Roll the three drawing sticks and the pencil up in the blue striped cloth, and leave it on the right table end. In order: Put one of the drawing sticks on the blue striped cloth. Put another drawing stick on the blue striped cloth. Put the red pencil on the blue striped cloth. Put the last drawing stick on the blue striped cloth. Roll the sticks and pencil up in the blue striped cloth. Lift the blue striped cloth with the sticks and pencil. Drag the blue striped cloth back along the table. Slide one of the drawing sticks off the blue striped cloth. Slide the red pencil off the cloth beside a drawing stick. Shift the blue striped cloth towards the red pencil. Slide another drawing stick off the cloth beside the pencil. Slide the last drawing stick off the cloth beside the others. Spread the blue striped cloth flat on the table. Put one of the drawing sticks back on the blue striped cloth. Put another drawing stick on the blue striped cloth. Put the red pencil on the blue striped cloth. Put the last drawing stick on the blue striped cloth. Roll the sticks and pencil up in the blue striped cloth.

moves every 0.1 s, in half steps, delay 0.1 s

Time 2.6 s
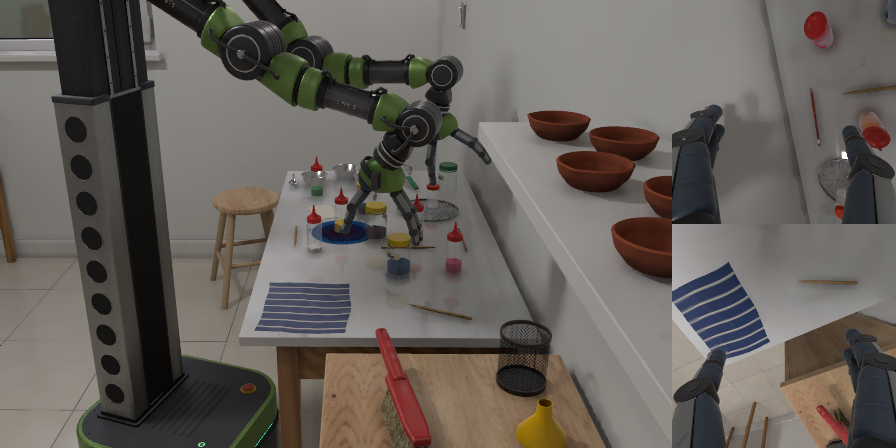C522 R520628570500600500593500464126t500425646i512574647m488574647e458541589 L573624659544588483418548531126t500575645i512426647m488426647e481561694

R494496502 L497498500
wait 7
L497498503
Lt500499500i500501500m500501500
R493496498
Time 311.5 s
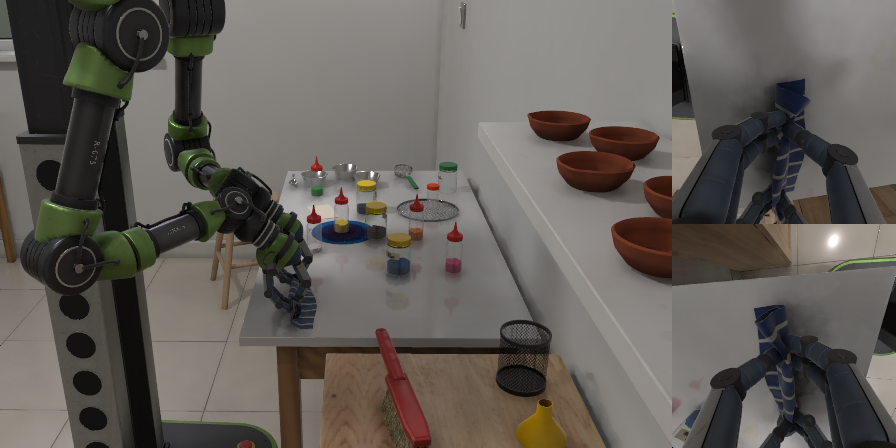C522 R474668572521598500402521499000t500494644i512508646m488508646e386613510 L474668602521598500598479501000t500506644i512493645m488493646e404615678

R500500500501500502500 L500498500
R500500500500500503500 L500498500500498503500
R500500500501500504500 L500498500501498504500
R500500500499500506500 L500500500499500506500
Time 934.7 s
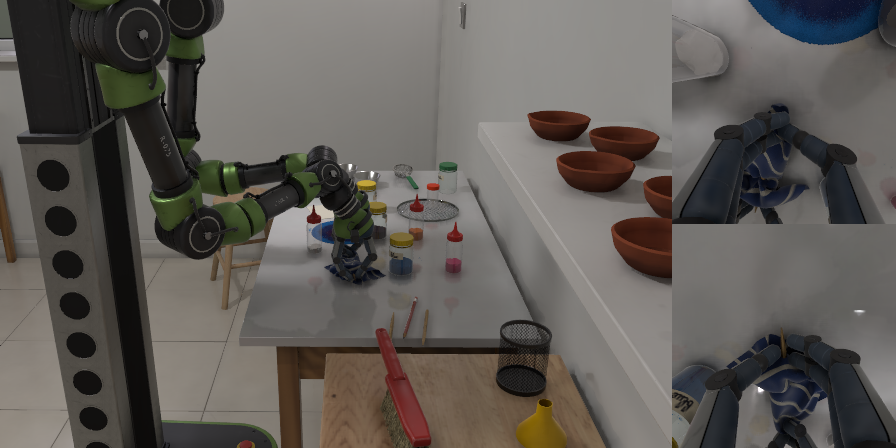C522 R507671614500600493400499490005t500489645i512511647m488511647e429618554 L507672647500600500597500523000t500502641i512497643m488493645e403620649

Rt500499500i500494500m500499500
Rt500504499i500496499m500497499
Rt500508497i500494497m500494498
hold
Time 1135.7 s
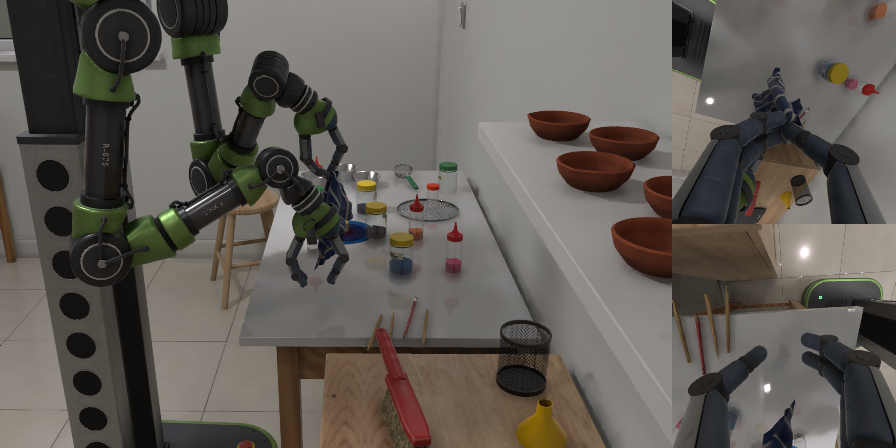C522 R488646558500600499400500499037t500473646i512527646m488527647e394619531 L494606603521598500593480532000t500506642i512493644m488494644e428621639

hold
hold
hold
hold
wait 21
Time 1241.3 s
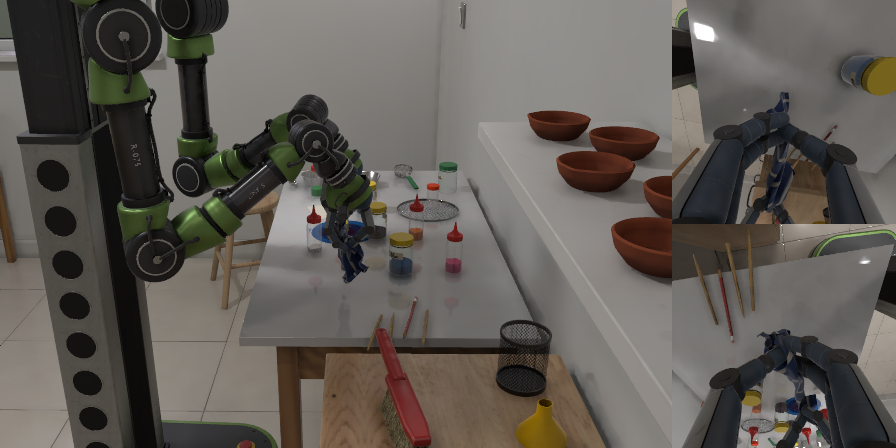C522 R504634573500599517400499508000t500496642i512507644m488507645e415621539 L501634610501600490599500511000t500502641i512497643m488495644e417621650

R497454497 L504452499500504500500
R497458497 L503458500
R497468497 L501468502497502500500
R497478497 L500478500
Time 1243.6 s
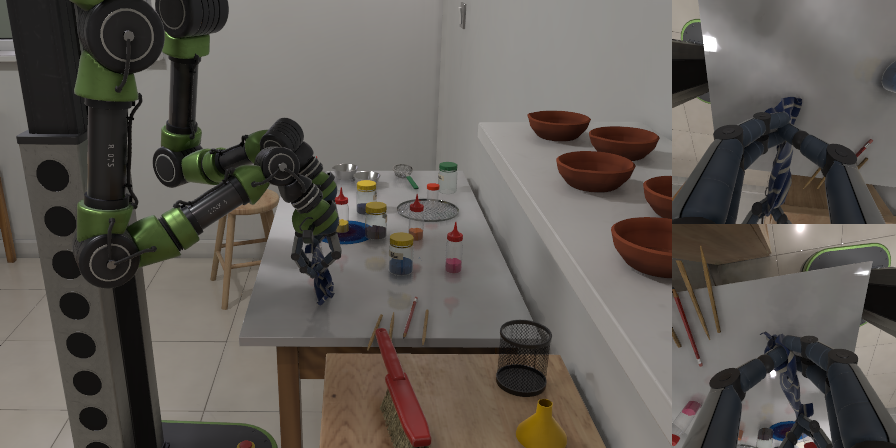C522 R486649571500599510400499507000t500496642i512507644m488507645e395619529 L486649610500600494600500505000t500502641i512497643m488495644e402619662

R439556498494496499500 L435552499503504500500
R439554498 L436552498504504502500
R439552498494496499500 L436552498504504502500
R442550498 L441550497506504501500i500510495
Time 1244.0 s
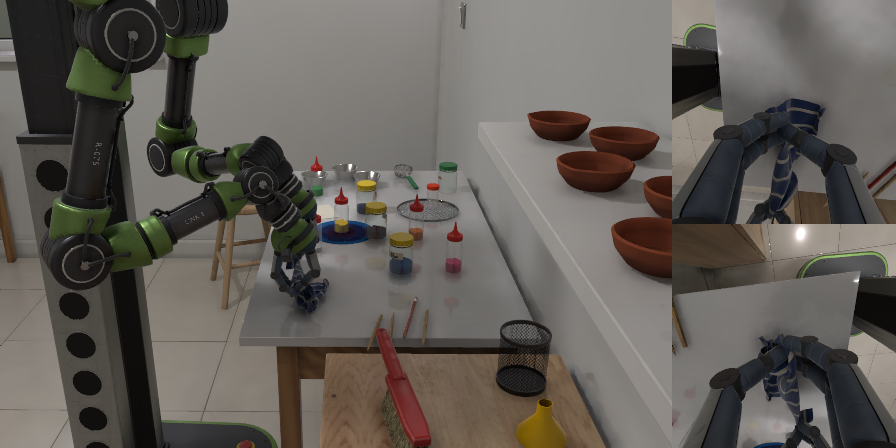C522 R475659570500600507400500505000t500496642i512507644m488507645e386616521 L475659610500600497600500503000t500502641i512497643m488495644e397615672

R445546499496496501500 L443548497
R456538500497498500500 L455538498503502500500
R466526499 L467528498
R482514500
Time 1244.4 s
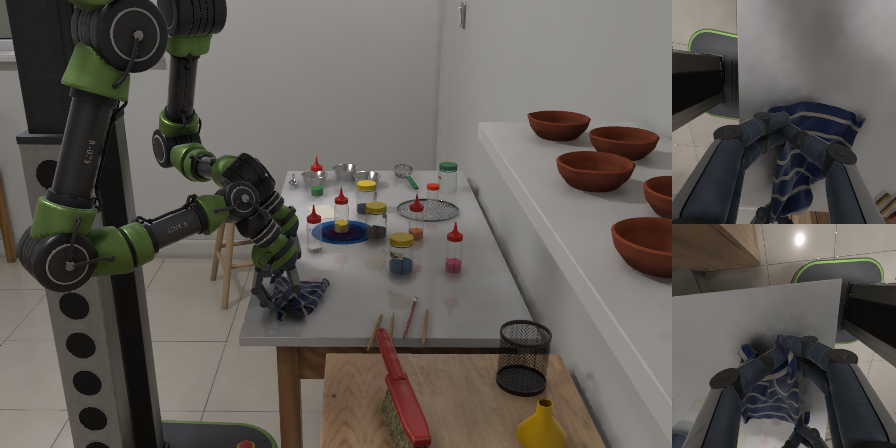C522 R466668570500600504400500503000t500496642i512507644m488507645e383613512 L465667609500600499600500501000t500502641i512497643m488495644e398613680

R490506498 L493506501
R497502500
hold
hold
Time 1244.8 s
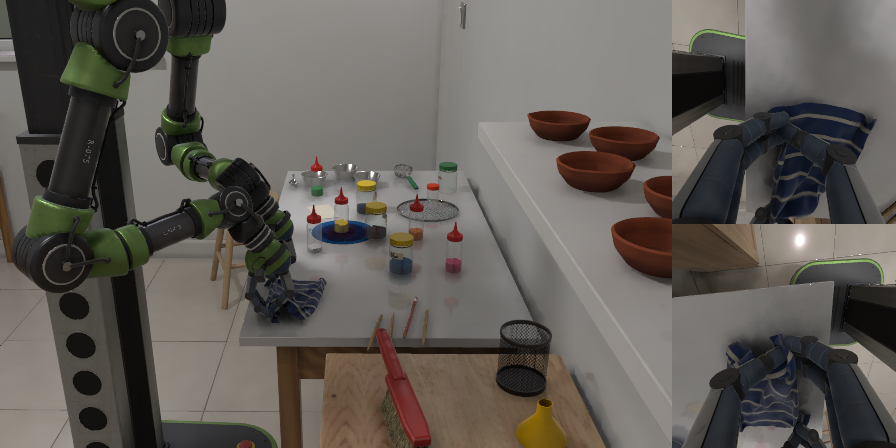C522 R463670570501600504400500503000t500496642i512507644m488507645e382612510 L463669609500600500600500501000t500502641i512497643m488495644e399612682

hold
L499500498502500499500
R501500502
hold
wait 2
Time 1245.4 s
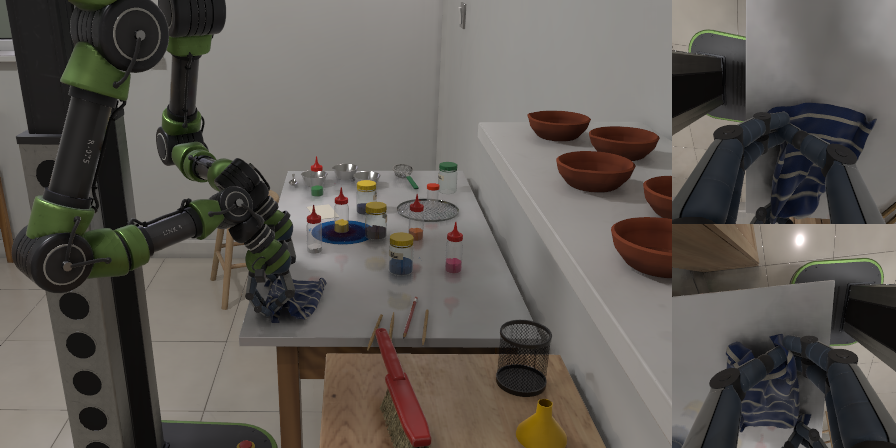C522 R464670570500600504400500503000t500496642i512507644m488507645e382612510 L463669609501600500600499501000t500502641i512497643m488495644e399612682

Rt500513493
Rt500507496i500493497m500493496
Rt500493502i500504501m500504500
Rt500484504i500512502m500512502
Rt500482504i500514502m500513502
Rt500487503
Rt500495501i500505501
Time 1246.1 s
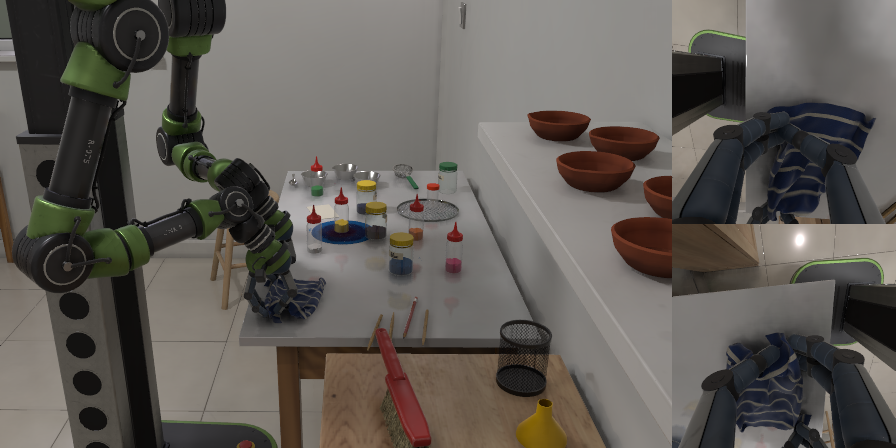C522 R464670570500600504400500503015t500483645i512516646m488516646e382612510 L463669609501600500600499501000t500502641i512497643m488495644e399612682

Ri500501500
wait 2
R500494500
R499486498498500501500t500498500i500502500m500502500
R499476496
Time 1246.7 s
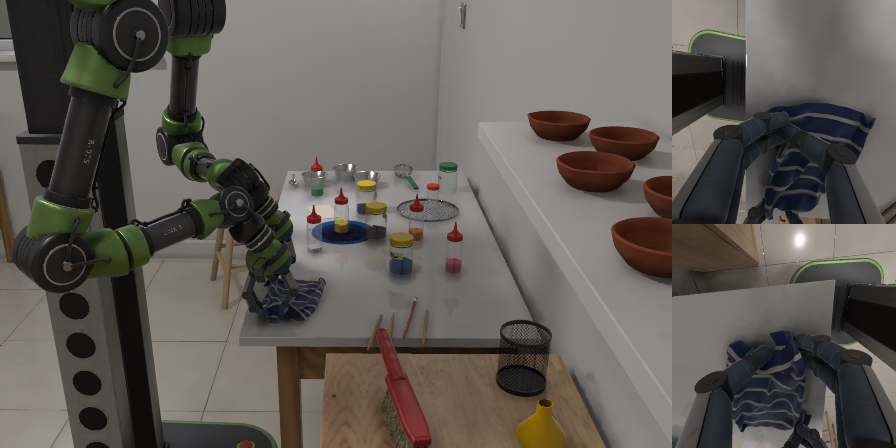C522 R464670570500600504400500503025t500478646i512520646m488520647e382612510 L463669609501600500600499501000t500502641i512497643m488495644e399612682

R501466494t500497500i500504500m500503500
R506460492t500497500i500504500m500503500
R512458490t500497500m500503500
R523462487t500495500i500505500m500505500
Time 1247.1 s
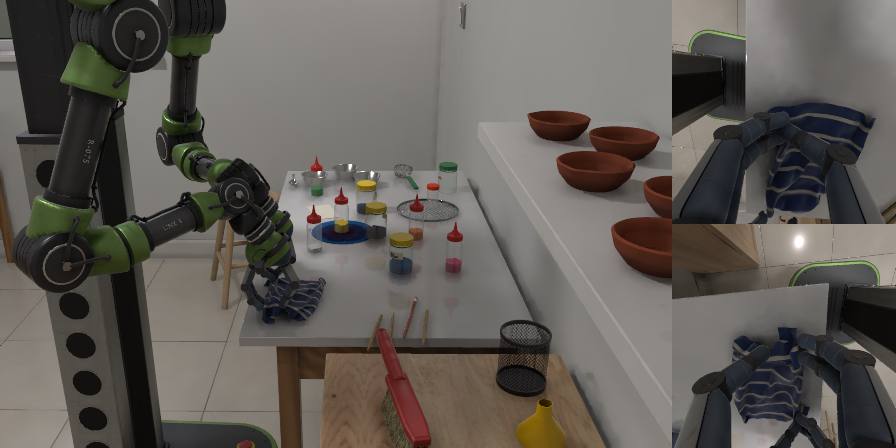C522 R464664569500600503400500503031t500476646i512523647m488523647e382612511 L463669609501600500600499501000t500502641i512497643m488495644e399612682

R534470485498502501500t500497500i500503500m500503500
R544480485t500494500i500506500m500507500
R551488487497504500500t500497500i500503500m500503500
R549496491494504499500t500493500i500507500m500507500
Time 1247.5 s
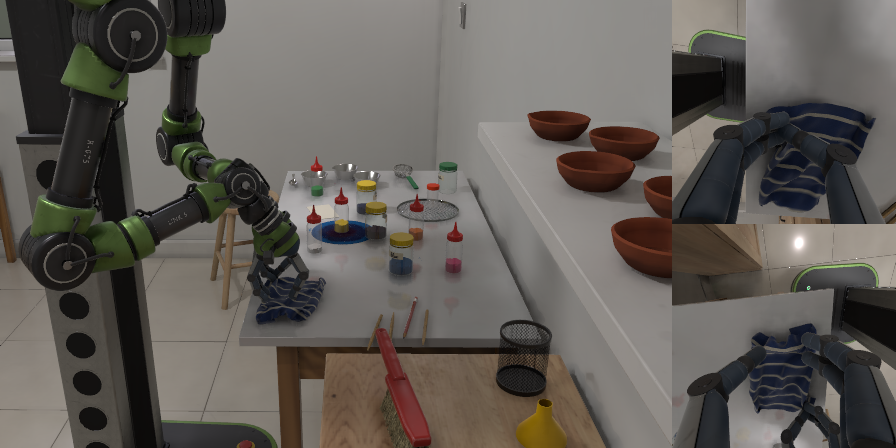C522 R469659567500600503400499504040t500471646i512528647m488528647e382614517 L463669609501600500600499501000t500502641i512497643m488495644e399612682

R545502495t500497500i500503500m500503500
R533504496494502499500t500495500i500505500m500505500
R522506498
R513502500i500503500
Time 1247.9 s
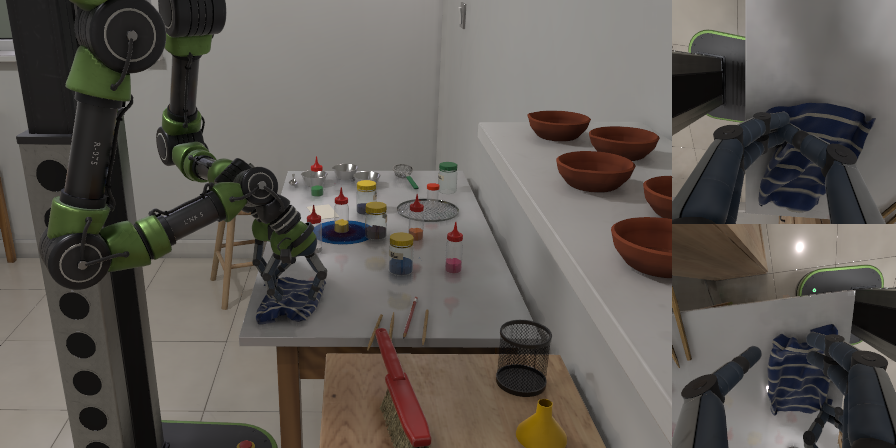C522 R477659565499600500400499506051t500466646i512533647m488533647e387617523 L463669609501600500600499501000t500502641i512497643m488495644e399612682

hold
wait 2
Li500510496
Lt500495497i500504498m500506497
Lt500508503i500492502m500494501
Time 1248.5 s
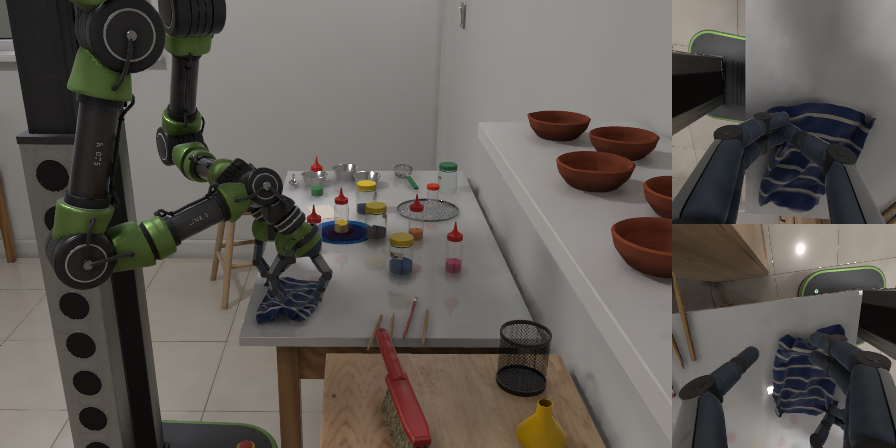C522 R479659565500600499400500506055t500463646i512536647m488535647e388617524 L463669609501600500600499501000t500502641i512497643m488495644e399612682

Lt500518504i500484503m500486502
Lt500519504i500484503m500484502
Lt500513503i500489502m500489502
Lt500505501
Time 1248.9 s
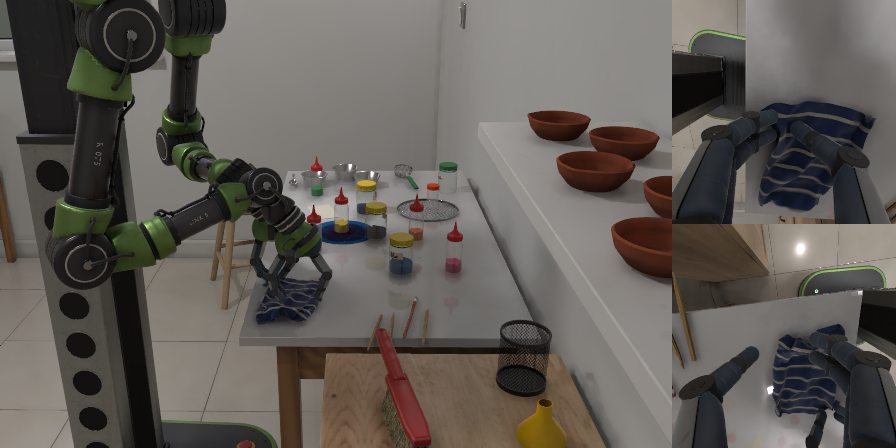C522 R479659565500600499400500506055t500463646i512536647m488535647e388617524 L463669609501600500600499501018t500519645i512483646m488483646e399612682

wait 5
L499500498
hold
hold
hold
L500492500t500501500i500499500m500499500
L503484500t500503500i500497500m500497500
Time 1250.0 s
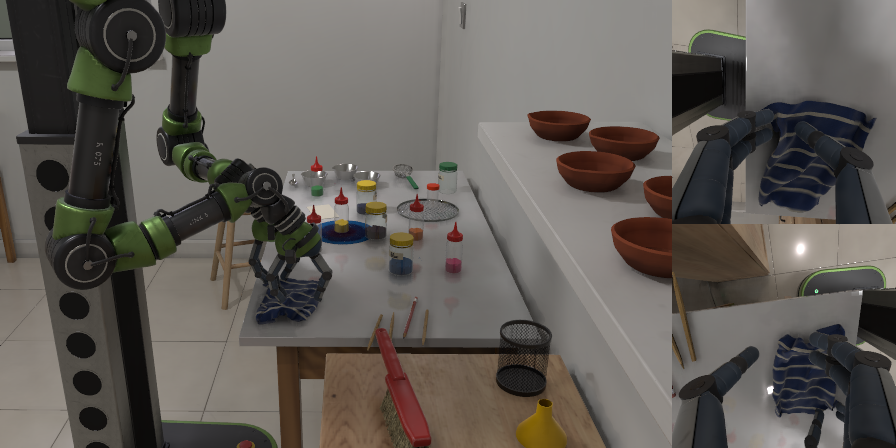C522 R479659565500600499400500506055t500463646i512536647m488535647e388617524 L463669609501600500600499501023t500521645i512480647m488480647e399612682

L506470501
L510462500498500501500t500503500i500496500m500496500
L522460498t500502500
L537464498t500503500i500497500m500497500
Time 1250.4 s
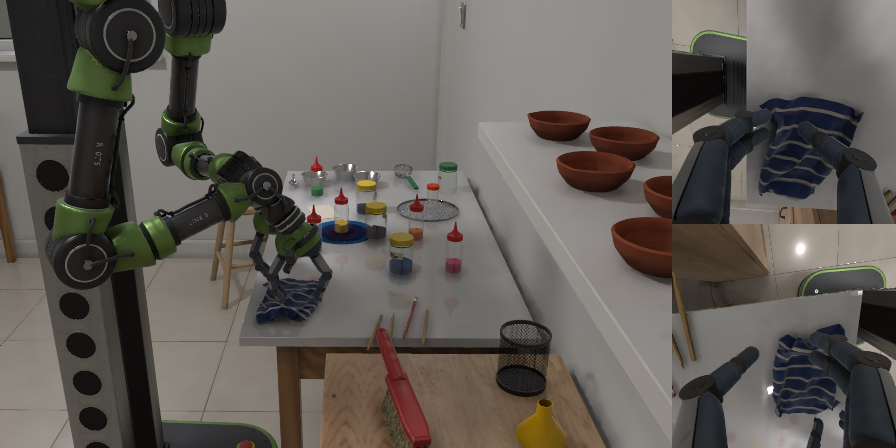C522 R479659565500600499400500506055t500463646i512536647m488535647e388617524 L464664609500600500600500501030t500524645i512477647m488477647e399613681

L552474497
L561484496t500502500i500498500
L566496498
L567502497
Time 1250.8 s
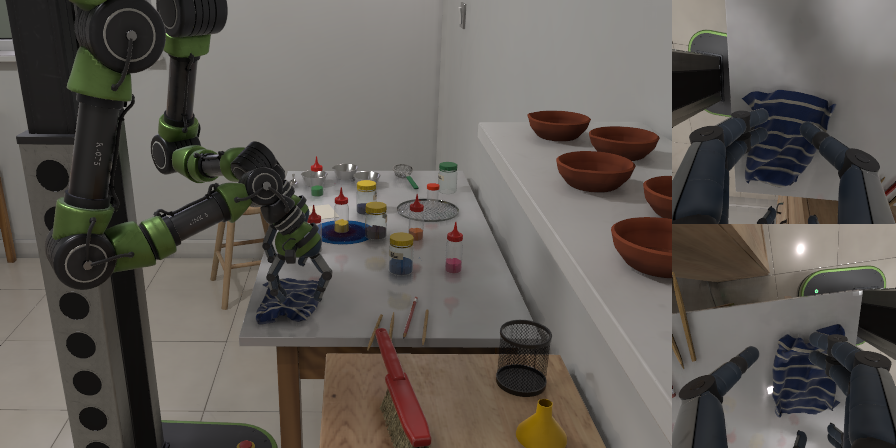C522 R479659565500600499400500506055t500463646i512536647m488535647e388617524 L473660609500600499600500501035t500527646i512474647m488475647e398615674

L561508496
L555510494
L542510494
L529508494
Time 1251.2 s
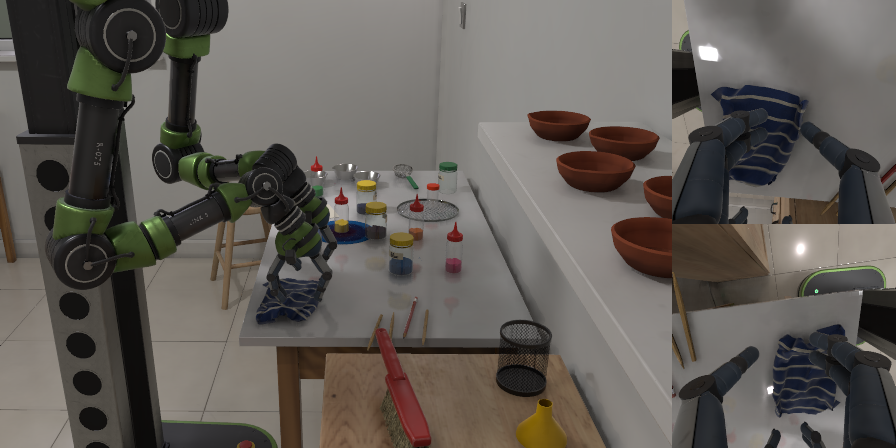C522 R479659565500600499400500506055t500463646i512536647m488535647e388617524 L484661608500600500600500501036t500527646i512474647m488474647e401618665

L516506497
hold
L500500500
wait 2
R500502503500502500500t500501500i500499500m500499500 L500502500500502500500t500499500i500501500
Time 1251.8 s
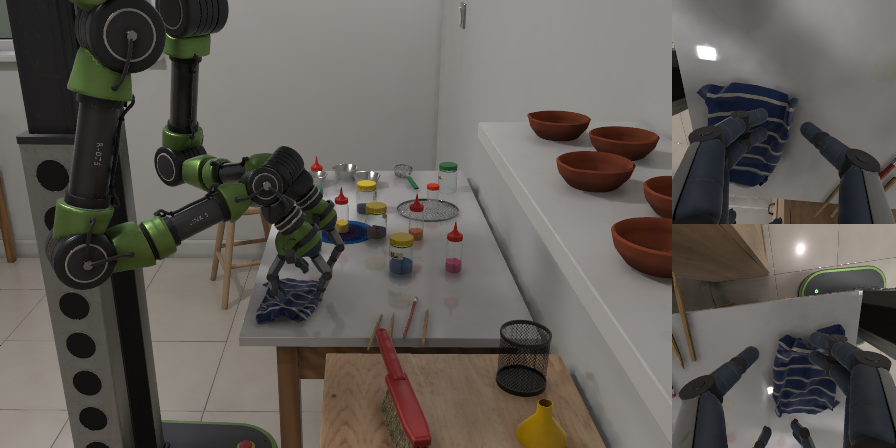C522 R479659565500600499400500506055t500463646i512536647m488535647e388617524 L487662607500600500600500501036t500527646i512474647m488474647e404619662

R501504504500504500500t500504500i500496500m500496500 L500506500m500501500
R503510510502506499500t500505499i500497500m500496499 L501510502500504500500t500496499i500503499m500504499
R503512516503510500500t500503500i500497500m500497500 L503512500502504499500t500497500i500504500m500503500
R504516520504512499500t500505500i500495500m500495500 L504514499502506499500t500496499i500504499m500504499
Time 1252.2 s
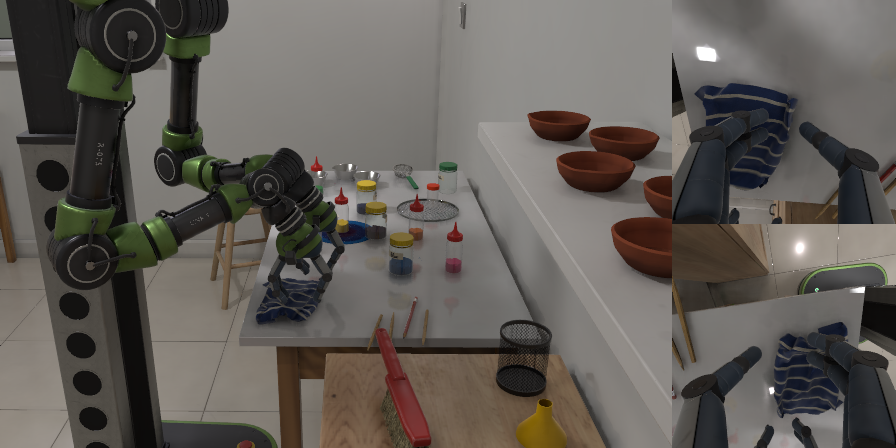C522 R479660566500600500400500509049t500467646i512533647m488532647e389617524 L487664607500600500600500499032t500525645i512476646m488476647e403619662

R503518523504514499500t500505500i500495500m500495500 L506516498500506500500t500498500i500502500m500502500
R503520523504514499500t500505500i500495500m500495500 L504518499500506500500t500498500i500502500m500502500
R501522523503512500500t500505500i500495500m500495500 L503520500t500494499i500504499m500505499
R501526520503512500500t500505500i500495500m500495500 L503520500499504498500t500499500i500501500m500501500
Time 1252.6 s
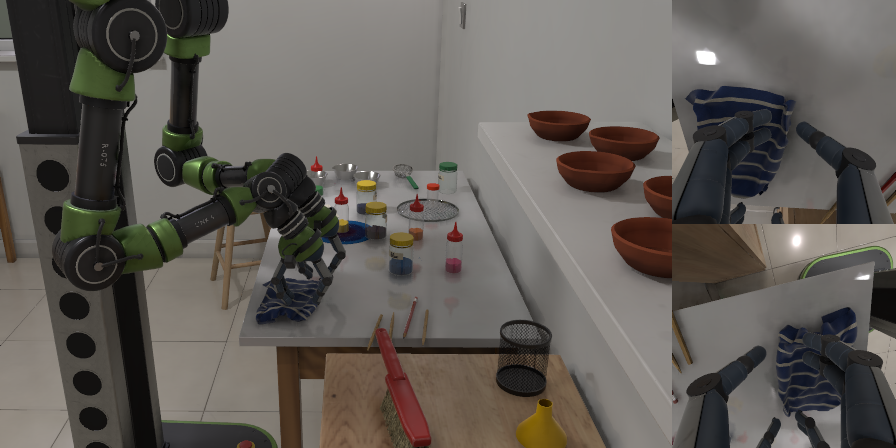C522 R480664570500600502401500517039t500472646i512528647m488527647e392618524 L488667607500600500600500496026t500522645i512479646m488479646e404619661

R500530516503512500500t500505500i500495500m500495500 L502520499t500496499i500503499m500504499
R500530510502510499500t500504500i500495500m500496500 L500520500t500502501i500500501m500499501
R499530506500508500500t500504499i500497499m500497499 L498518501500502500500
R500524503500506500500t500502500i500497500m500498500 L498514501i500499501
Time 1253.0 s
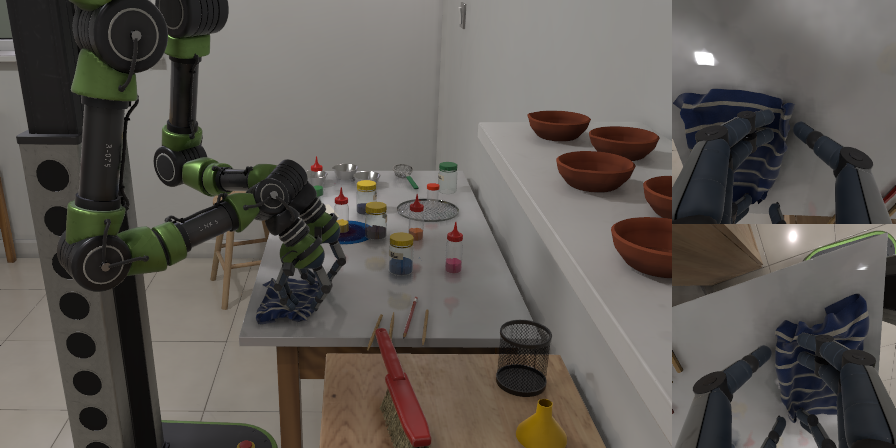C522 R480669573500600503403500523028t500478646i512522647m488522647e394619524 L488670607500600500600500494021t500520645i512481646m488481646e403619662

R500518500t500504499i500497499m500497499 L500510500m500499500
R500510500500502500500t500500501i500499500m500499500
Rt500499500 L500502500
hold
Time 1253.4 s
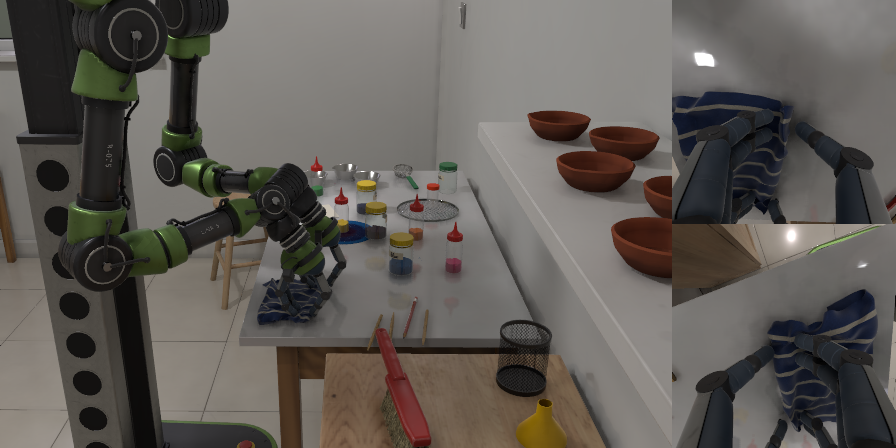C522 R481672573500600503403499525023t500480645i512520646m488520646e394619524 L489672607500600500600500494024t500521645i512480647m488480647e403619661

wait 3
R498500501 L497500500
R498502501 L497502500
R498504501 L497504500
L500506500
R500504500
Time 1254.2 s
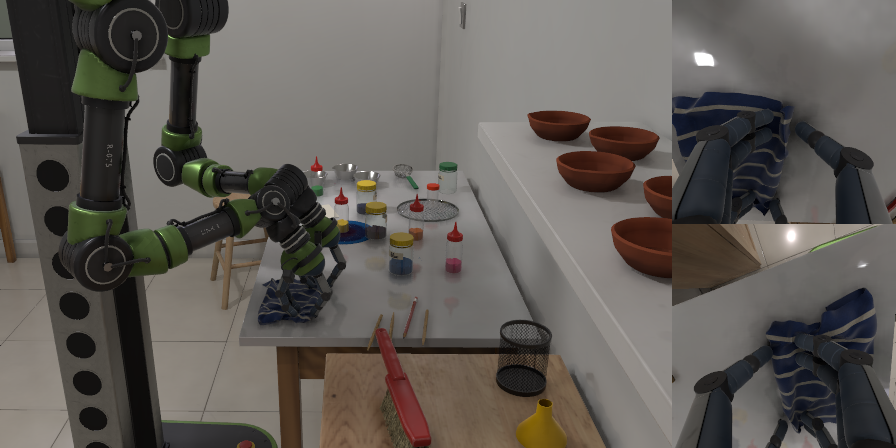C522 R481672573500600503403499525024t500479645i512520646m488520646e394619524 L488673607500600500600500494024t500521645i512480647m488480647e403619662

R500504500 L500504500
R499506498
hold
R497504500i500500501
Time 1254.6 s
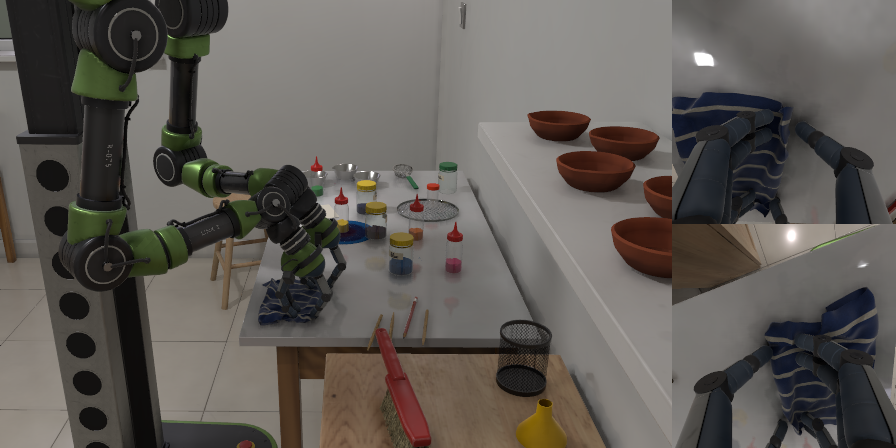C522 R481673573500600503403499525024t500479645i512520646m488520646e395619524 L488673607500600500600500494024t500521645i512480646m488480646e403619661

Ri500501501
Rt500504499i500498500m500498500
Rt500506498i500497499m500497499
hold
R500504500t500502499i500499500
Rt500499501
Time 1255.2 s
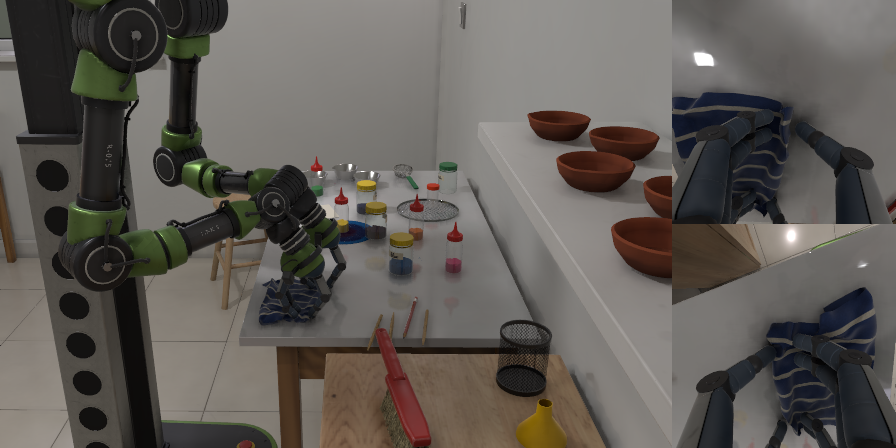C522 R480673573500600503403499525017t500483644i512517645m488518645e394619524 L488673607500600500600500494024t500521645i512480646m488480646e403619661

Rt500499501
Rt500503500i500498501m500497500 Lt500496499i500502499m500502499
Rt500507497i500495499m500494498 Lt500493498i500505499m500505499
Rt500512495i500491497m500490497 Lt500487495i500510497m500510497
Rt500510496i500492498m500492498 Lt500484493i500513496m500513496
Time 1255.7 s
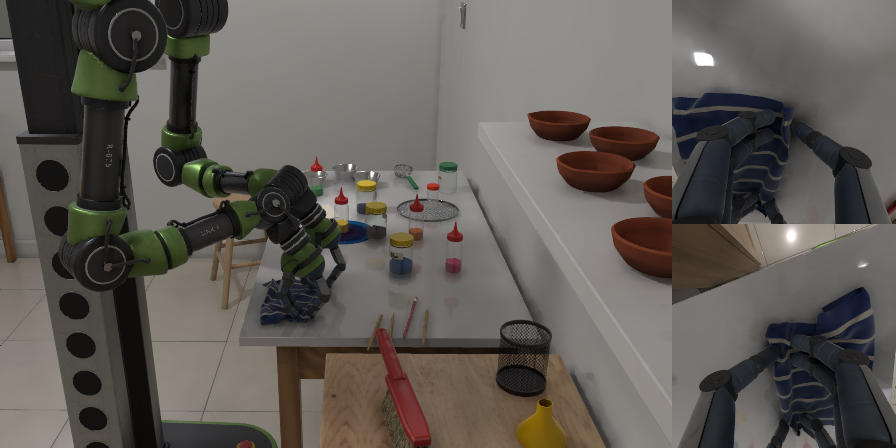C522 R481673573500600503403499525009t500488643i512514644m488514644e395619524 L488673607500600500600500494017t500517644i512483646m488483646e403619661

R499502498t500505499i500496500m500496500 L498502501t500488495
Rt500500501 L498502501t500498500i500503500m500503500
R497502500t500497503i500501502m500501502 Lt500506504i500497502m500497502
R498504501t500496503i500502502m500502502 L499504498t500507504i500496502m500496502
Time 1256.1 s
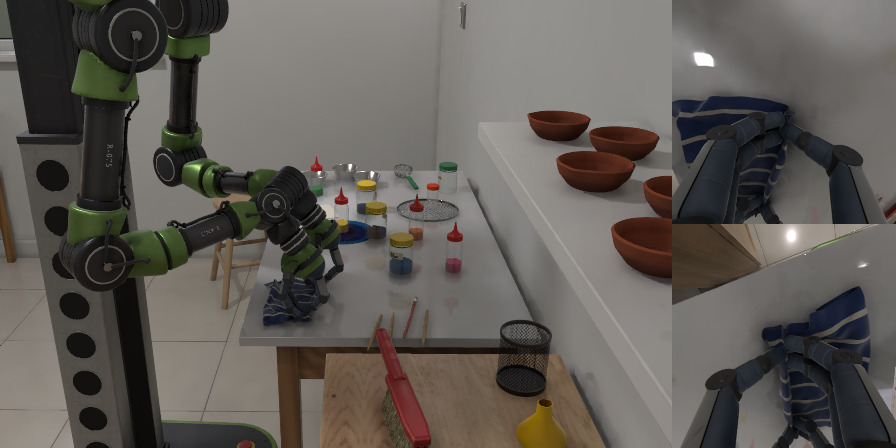C522 R481674573500600503403499525000t500494641i512509643m488508644e394619524 L488674607500600500600500494000t500506640i512492643m488492643e403619662

Ri500503502 L499504498i500496502m500496502
Rt500497502m500502501 Lt500504502i500496502m500496502
R499504498 L498506501i500496502m500496502
Ri500504502m500502501
Rt500496501m500503501 L498504501
Rt500496502i500504502 Lt500502501i500498501m500498501
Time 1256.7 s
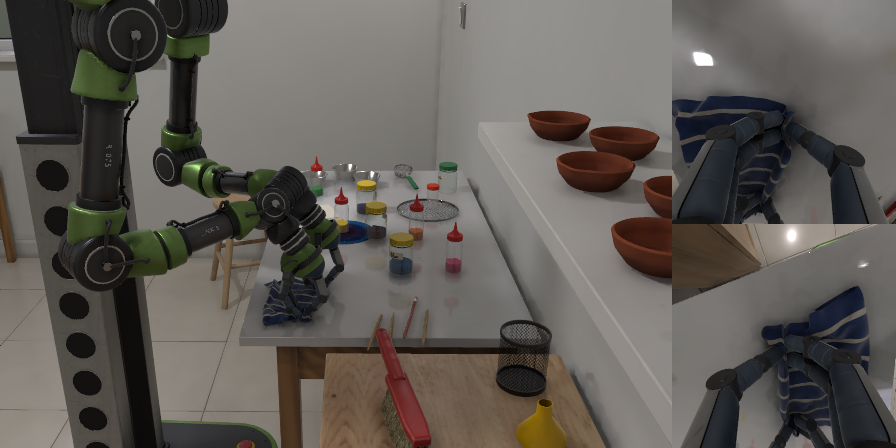C522 R481673573500600503403500525003t500490644i512509644m488510645e394619524 L488673607500600500600500494004t500511643i512490644m488490645e403619662

R500504500t500495502m500503501 Lt500498500i500500501m500500501
Rt500498502i500502502m500500501 L498504501t500494498i500503499m500503499
Rt500501500i500501501m500499500 Lt500489495i500508497m500508497
R499504498t500505498i500498499m500495498 Lt500489495i500509497m500509497
Rt500508497i500495499m500493498 Li500506498m500506498
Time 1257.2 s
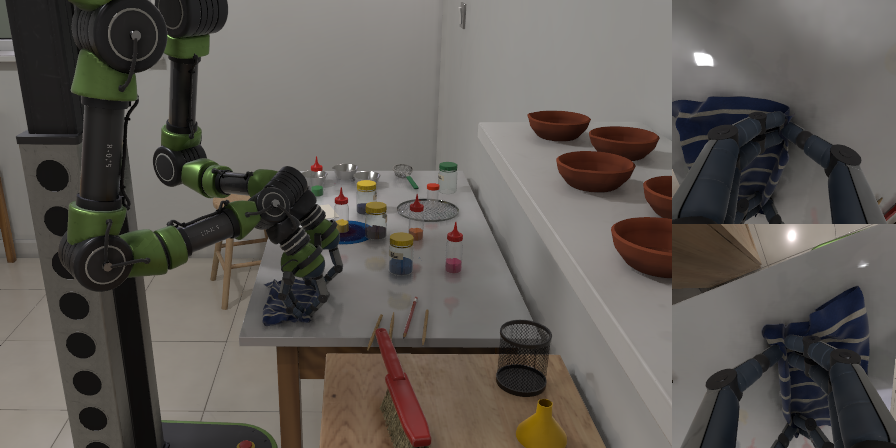C522 R481673573500600503403500525003t500490644i512509645m488511646e395619524 L488674607500600500600500494000t500506642i512493643m488493643e403619662

R497502500t500506497i500496499m500495498 Lt500494498i500505499m500505499
Rt500503499i500498500 Lt500495498i500504499m500504499
R500502500t500502500m500498500 Lm500503499
R500504500t500500501i500500501m500499500 L500504500t500496499i500503500m500503500
Ri500501501m500500501 Lt500497500i500502500m500502500
Rt500499500 Lt500498500m500501500
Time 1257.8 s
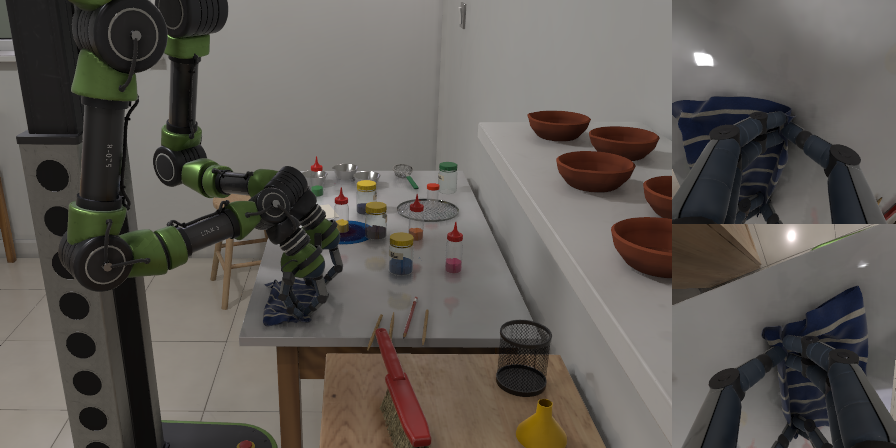C522 R480673573500600503403499525000t500493643i512507644m488507645e394619524 L488674607500600500600500494000t500506642i512493644m488494644e403619662

Rt500501500i500500501m500499500 L500504500t500496498i500503499m500503499
Rt500508496i500494498m500493497 Lt500489494i500509496m500509496
R500502500t500515492i500489495m500488494 Lt500484491i500513494m500513494
Rt500517490i500487494m500486493 L500502500
hold
R500504500 Li500512495
L498504501
hold
R499502498
L500502500
hold
R498504501 L500504500
hold
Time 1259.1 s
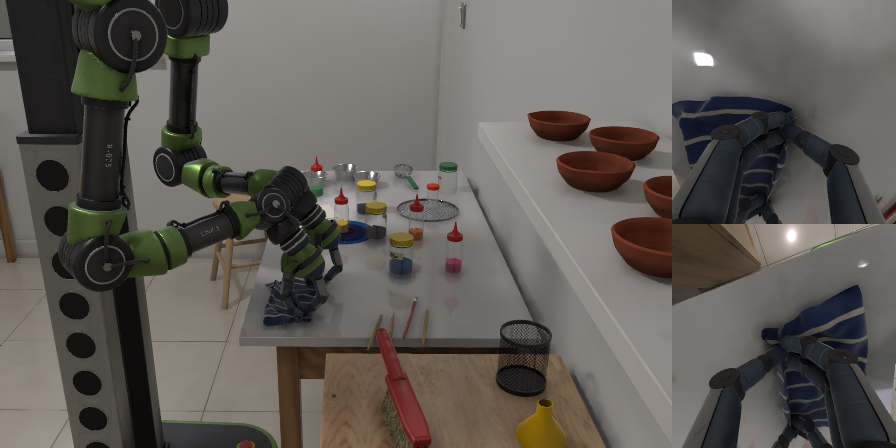C522 R481674573500600503403499525000t500495643i512506644m488506645e394619524 L488674607500600500600500494000t500505642i512494644m488494644e403619662

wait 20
R502498499 L498498501
R503492497502498499500 L498492501
R507484496503496500500 L501482502499498498500
R509474495504494499500 L503472500497498500500
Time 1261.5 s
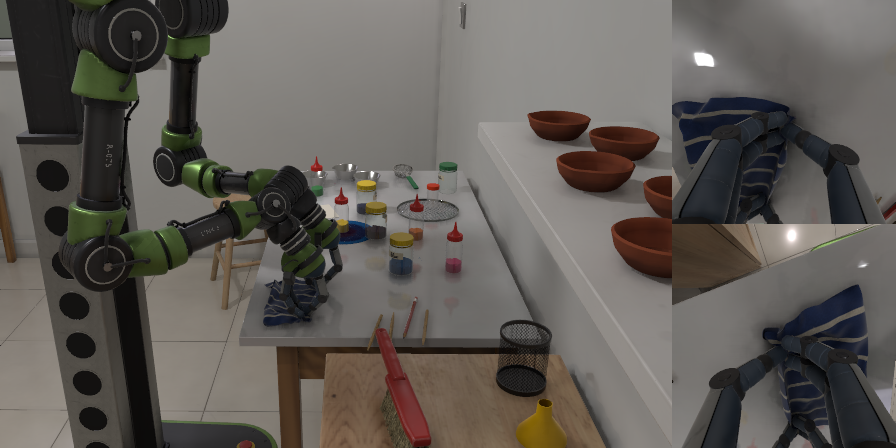C522 R481673573500600503403499525000t500495643i512506644m488506645e394619524 L488673607500600500600500494000t500505642i512495644m488494644e403619662

R513462494504492499500 L503462500497496500500
R516454495507490499500 L506456501497496500500
R522448495507488499500 L508448501494496499500
R525444495507488499500 L511442501494494499500
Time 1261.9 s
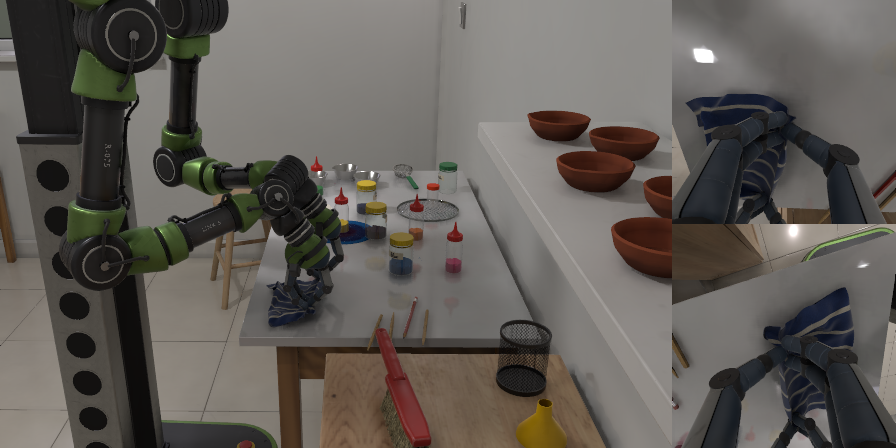C522 R483666572500600507402499520000t500495643i512506644m488506645e394619526 L489666607501600498600499496000t500505642i512495644m488494644e403619661

R527440496507490499500 L514438501494494499500
R529438497507492499500 L514438501496494501500
R530438496 L517438502496494501500
R532438495504494499500 L520438502496494501500
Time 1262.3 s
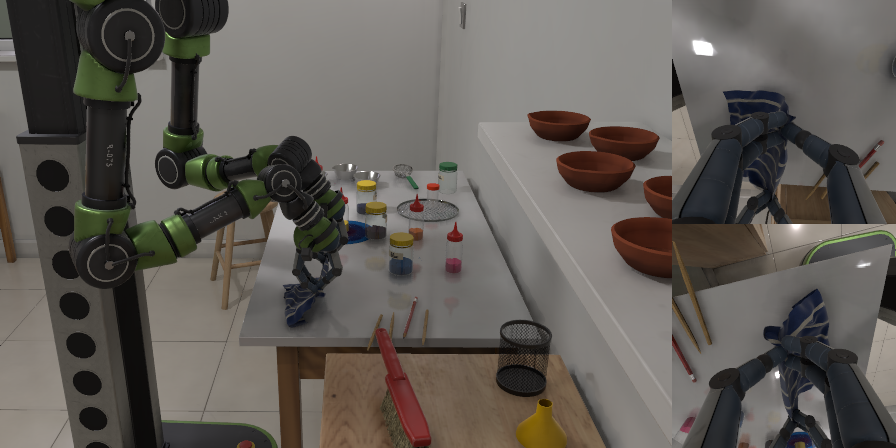C522 R488656572500599511401498514000t500495643i512506644m488506645e396620529 L492656607501600494600499499000t500505642i512495644m488494644e405619659

R531438493504494499500 L520436502496494501500
R531440493506494498500 L520436502497494500500
R530440496506496501500 L520436502497494500500
R532440497504498499500 L523438502498494501500
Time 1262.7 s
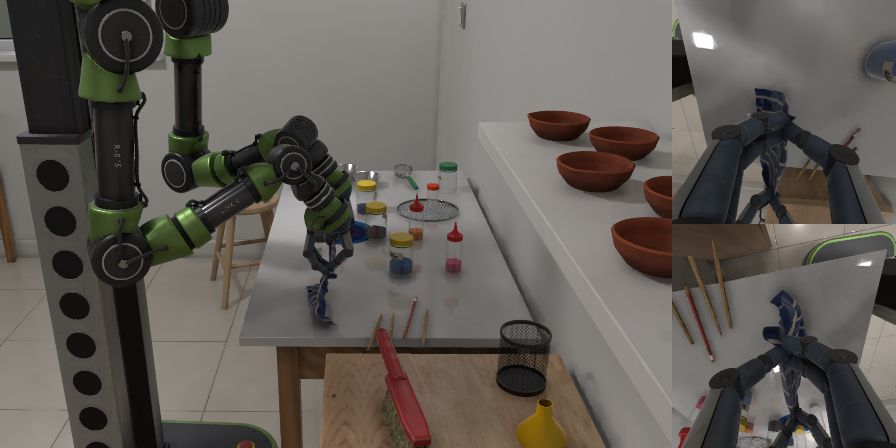C522 R494645571500599515401499510000t500495643i512506644m488506645e402621533 L496645607501600492600499503000t500505642i512495644m488494644e409620655

R532438497503498500500 L524440501498496501500
R529440497503500500500 L525442503498496501500
R526444497503500500500 L523446502
R523448499503500500500 L521450504500496500500
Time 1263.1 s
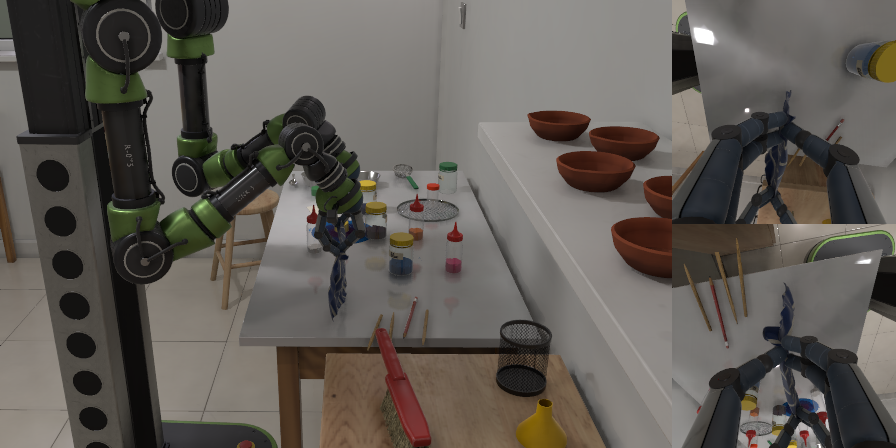C522 R500635571500599517400498509000t500495643i512506644m488506645e410621537 L500634607500600490600500506000t500505642i512495644m488494644e416621650

R519456498 L515458503
R516462497 L513466503500498500500
R510472497502502499500 L508476504
R507480499 L507482502
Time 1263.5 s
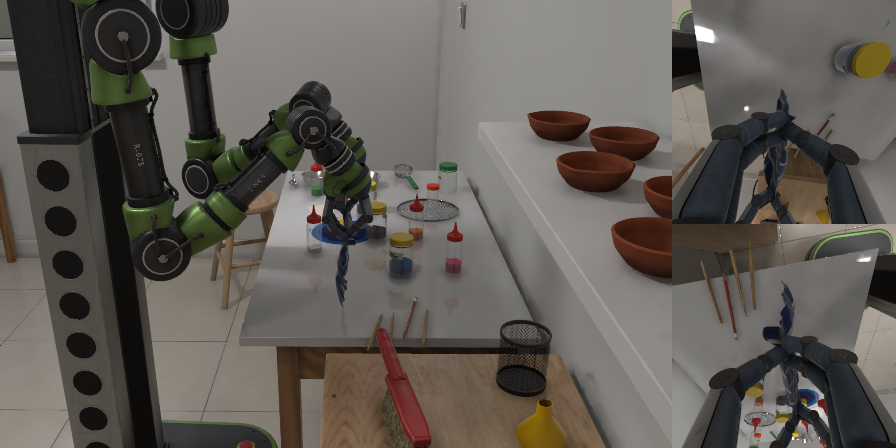C522 R503628571500598518400498509000t500495643i512506644m488506645e418621540 L503627607501599490600500507000t500505642i512495644m488494644e423621646

L503490503500498500500
R502496499500500500500
hold
hold
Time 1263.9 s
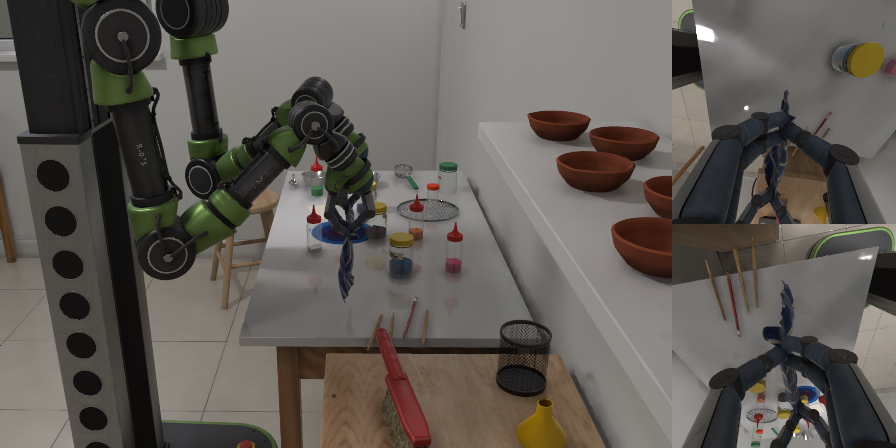C522 R504626571500598519400498509000t500495643i512506644m488506645e420621540 L504626607500599490600500507000t500505642i512495644m488494644e425621645

hold
hold
hold
hold
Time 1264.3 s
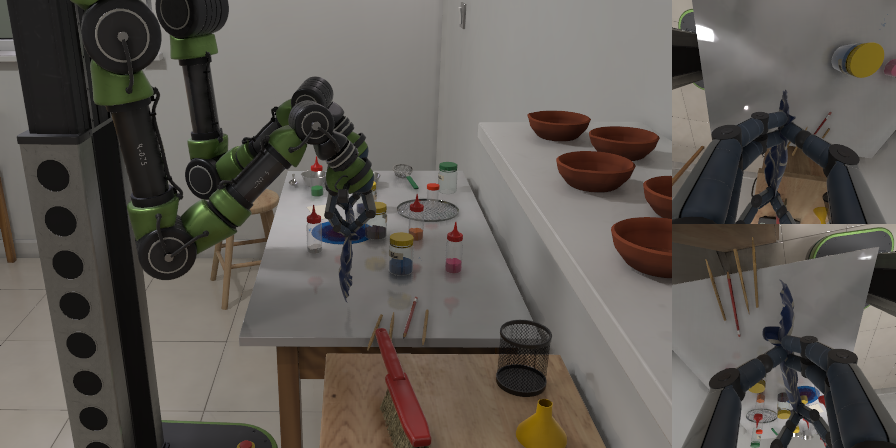C522 R504626571500598519400498509000t500495643i512506644m488506645e420621540 L504626607500599490600500508000t500505642i512495644m488494644e425621645

hold
hold
hold
hold
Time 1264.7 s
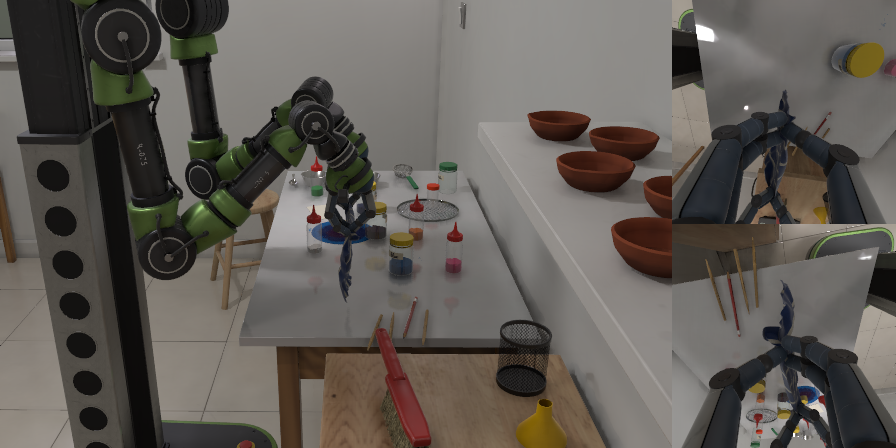C522 R504626571500598519400498509000t500495643i512506644m488506645e420621540 L504626607501599490600500508000t500505642i512495644m488494644e425621645

hold
hold
hold
hold
hold
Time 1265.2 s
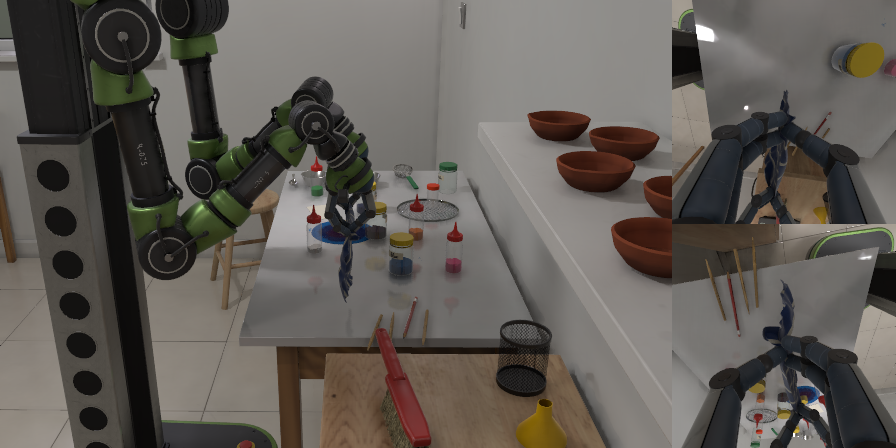C522 R504626571500598519400498509000t500495643i512506644m488506645e420621540 L504626607501599490600500508000t500505642i512495644m488494644e425621645

hold
R493508498 L496508501
R489520499498500501500 L491520502
R480540501 L484540503
R474556503496500501500 L477554503503500500500
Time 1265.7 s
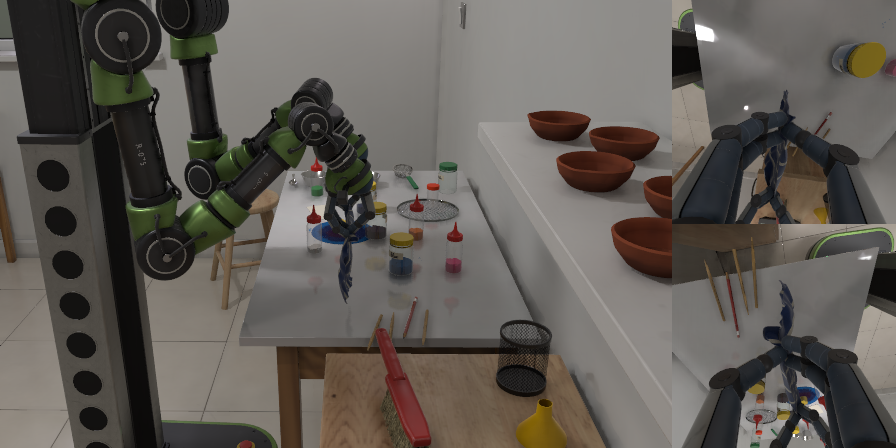C522 R504627571500598519400498509000t500495643i512506644m488506645e419621540 L504627607501599490600500507000t500505642i512495644m488494644e424621646

R464566501494500499500 L466564502
R458570499494500499500 L457566501504500499500
R449566498494500499500 L449564501504502499500
R442562498494498499500 L444562502
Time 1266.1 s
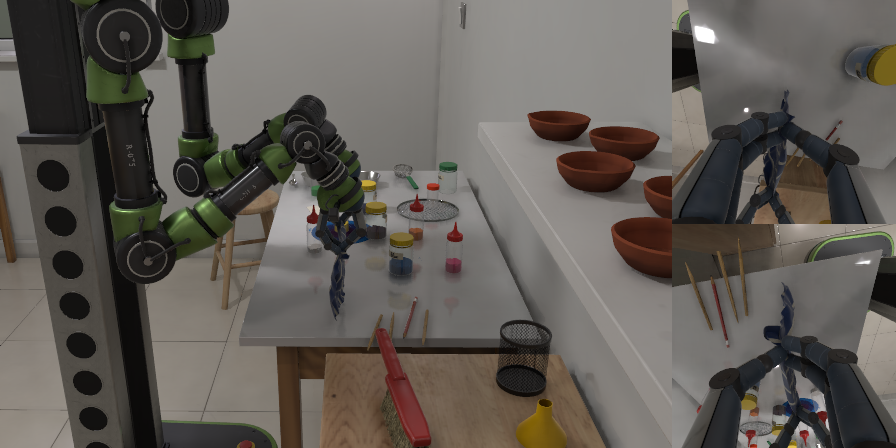C522 R499637571500599516400498509000t500495643i512506644m488506645e410621537 L499637607500600491600500507000t500505642i512495644m488494644e416621651

R438558499494498499500 L440560500503504500500
R438558499494496499500 L439560501503504500500
R438560499494496499500 L436560501503504500500
R436560501494496499500 L434560502504504499500
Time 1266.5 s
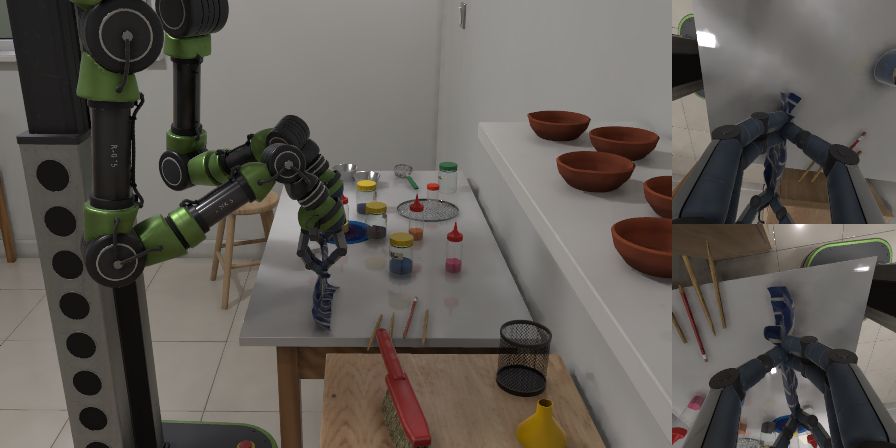C522 R489648571500599513400499507000t500495643i512506644m488506645e398620531 L489647607500600493600500505000t500505642i512495644m488494644e406620658

R433560500494498499500 L433558500504504499500
R432556499494498499500 L432558499504504499500
R432554499494498499500 L429556499506502501500
R432552499494496499500 L430556500506502501500
